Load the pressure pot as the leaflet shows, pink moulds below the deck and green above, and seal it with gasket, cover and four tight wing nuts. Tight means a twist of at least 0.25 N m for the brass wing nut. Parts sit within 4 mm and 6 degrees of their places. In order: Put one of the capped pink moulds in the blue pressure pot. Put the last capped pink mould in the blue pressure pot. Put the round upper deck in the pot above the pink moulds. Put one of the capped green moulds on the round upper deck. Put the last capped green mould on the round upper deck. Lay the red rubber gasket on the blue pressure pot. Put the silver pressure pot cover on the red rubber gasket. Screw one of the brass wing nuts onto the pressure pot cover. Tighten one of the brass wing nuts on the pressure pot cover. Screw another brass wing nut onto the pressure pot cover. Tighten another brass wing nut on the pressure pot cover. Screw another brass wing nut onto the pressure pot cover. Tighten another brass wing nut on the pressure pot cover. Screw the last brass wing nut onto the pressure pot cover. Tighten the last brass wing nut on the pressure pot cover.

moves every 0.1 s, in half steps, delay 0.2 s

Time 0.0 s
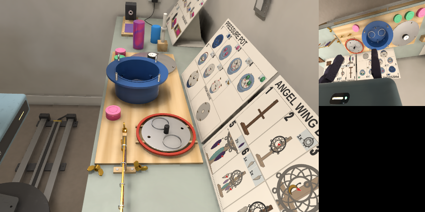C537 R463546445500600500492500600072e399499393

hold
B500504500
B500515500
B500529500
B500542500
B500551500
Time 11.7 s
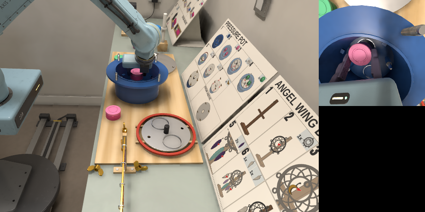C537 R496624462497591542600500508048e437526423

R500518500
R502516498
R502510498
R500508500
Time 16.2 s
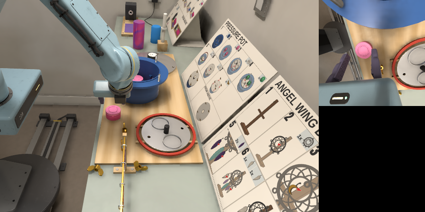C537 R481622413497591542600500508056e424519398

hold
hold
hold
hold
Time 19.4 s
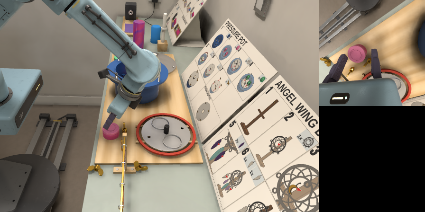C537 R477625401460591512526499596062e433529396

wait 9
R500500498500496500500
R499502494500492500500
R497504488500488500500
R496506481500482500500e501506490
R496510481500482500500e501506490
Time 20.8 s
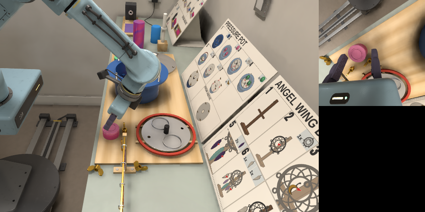C537 R477626400459591510523499597062e433529396

R498516486500484500500e505508493
R499520492500490500500
R500522498
R500522500
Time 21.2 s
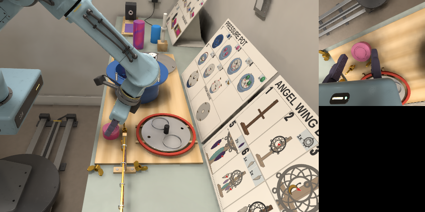C537 R476628397458591505510499599062e434530394

R500518500
R500512500
R500506500
R500504500
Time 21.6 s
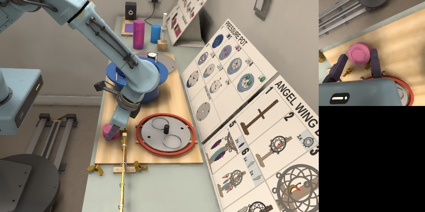C537 R476632396458591505510499600062e436533393

hold
hold
hold
R500498500500498500460
R500498500500498500460
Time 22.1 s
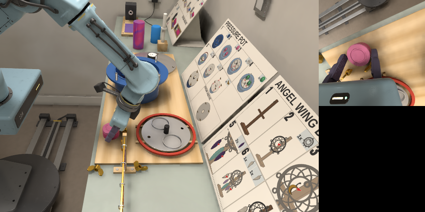C537 R476633396458591505510499599062e436533393

R500500500500500500460
R500500500500500500460
R500502500500500500490
R500502502500500500490
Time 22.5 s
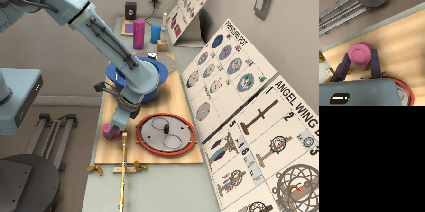C537 R476633396458591505509499600049e436533393

R500502502500500500490
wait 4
R500494500500498500500
R498484502500494500500
R496468502500486500500
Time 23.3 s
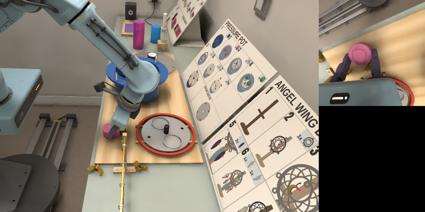C537 R476633396458591504509499600049e436533394

R496456504500480500500
R495442506500474500500
R493432507500468500500
R495426509500466500500
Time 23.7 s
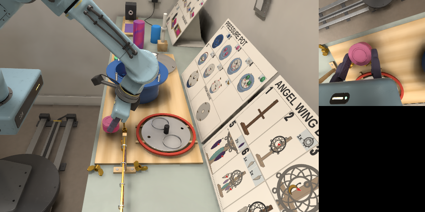C537 R475625397458591499497499600049e433529396

R497428512500464502500
R498438514500464502500
R500448520500464500500
R501460526500464500500
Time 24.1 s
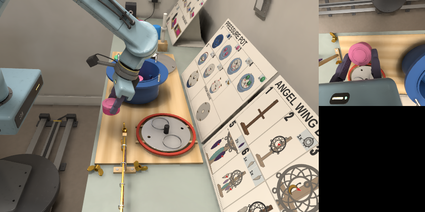C537 R474610399460591488471499596049e427520401

R502466532500464500500
R506472539498464500500e488486521
R505476541498464500500
R505480541500464500500
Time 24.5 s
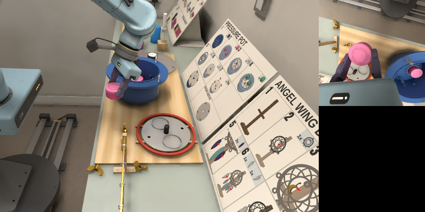C537 R475601405464591478447499584049e423515407

R505480541500464500500
R509484541500464500500
R515488542500464500500
R517494542500464500500
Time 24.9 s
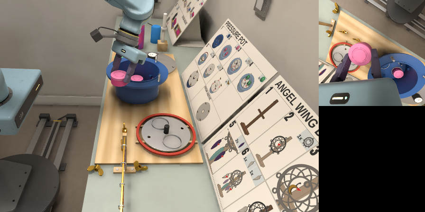C537 R476597414472591469426500567049e421513411

R517496544500464500500
R515498544500466500500
R517500544500466498500
R519502546500464500500
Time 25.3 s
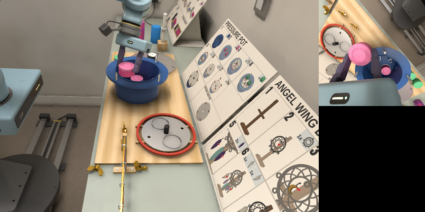C537 R479595424481591462410500544049e421512416

R519502546500464500500
R517506542500466500500
R514510538500468500500
R513520530502472500500
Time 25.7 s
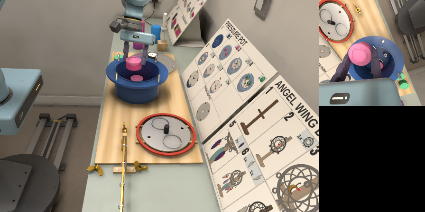C537 R483596434492591459402500519049e422513421

R510532521500478498500
R507544511500484498500e519516494
R501550506500488500500
R500552498500490500500
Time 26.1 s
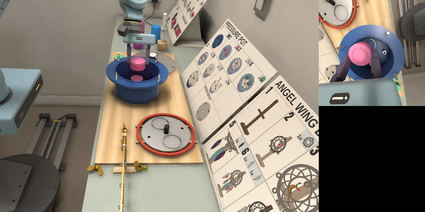C537 R486601440500591458400500499049e425514423

R500552500500492500500
R502550500
R500546500
R500544500
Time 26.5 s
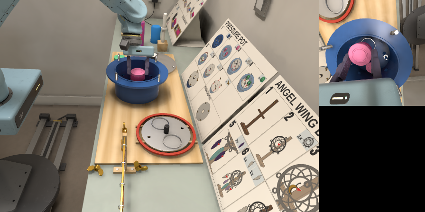C537 R486613440503591458400499493049e430519422

R500540500
R498534500
R498526500
R500518500
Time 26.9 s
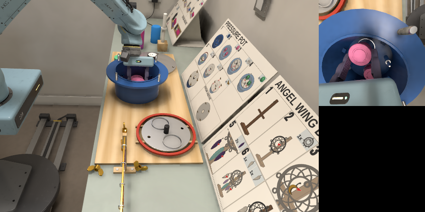C537 R486622440503591458400500493049e434523423

R502512500
hold
R500500500
hold
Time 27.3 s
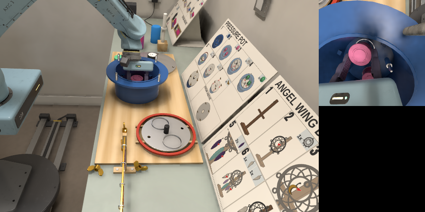C537 R486626440503591458400500493049e436525423

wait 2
R500502500
R500504500
R500506500500498500500
R500508500
R500510500
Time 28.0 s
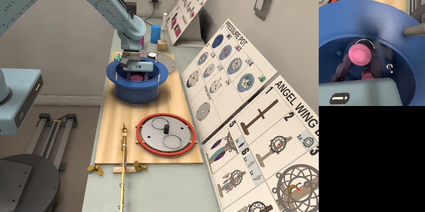C537 R486626440503591458400500492049e437525423

R502512500
R502514500e511512493
R500514500
R500512500
